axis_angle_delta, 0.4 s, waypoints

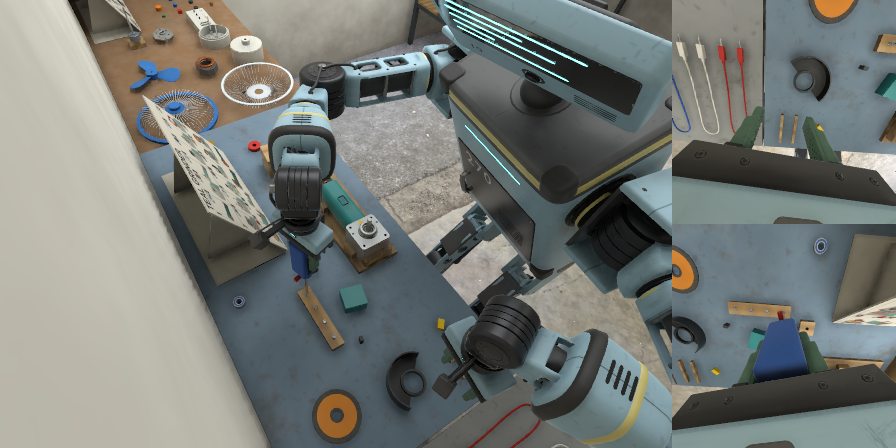R 541 -13 182, -1 0 -100, 44 -90 0, 42. L 375 301 167, 0 0 -100, 1 -100 0, 56. Base. Camera 662 385 861, -25 -54 -81, -92 39 3

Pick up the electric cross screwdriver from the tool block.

right position: 0.0 0.0 0.3; rotation: 0.94 -0.33 -0.03 0.1; gripper: 3.2
left position: 0.0 0.0 0.0
